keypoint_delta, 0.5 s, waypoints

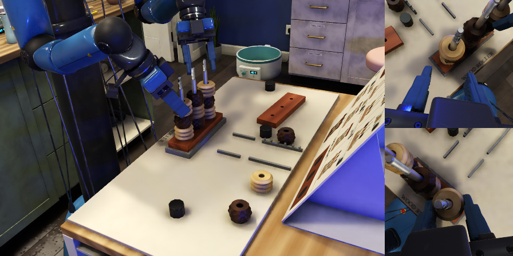R -61 432 850, 51 84 18, 33 0 -94, 44. L -6 406 1007, 9 84 -53, -99 0 -17, 52. Base. Camera 559, -4 50 86, 100 7 0

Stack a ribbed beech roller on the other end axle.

R500502500496500515506500486 L500500500
